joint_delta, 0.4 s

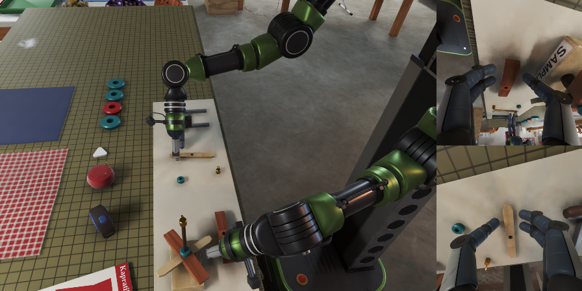R joints -9 30 52 40 -75 96, 638 -68 25, 0 0 -100, -11 -99 0, 32, tips 0 -25 145, 12 24 146, -12 24 146. L joints 20 1 91 32 -55 165, 536 284 35, 9 -36 -93, 99 12 5, 44, tips 0 31 145, 12 -30 147, -12 -30 147. Torso joints 761. Base. Camera 638 618 712, -13 -71 -70, -99 14 4

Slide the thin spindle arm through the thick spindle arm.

R499506473504516486501t500500500i500500500m500500500 L491500479502524496501t500500500i500500500m500500500 B500500500
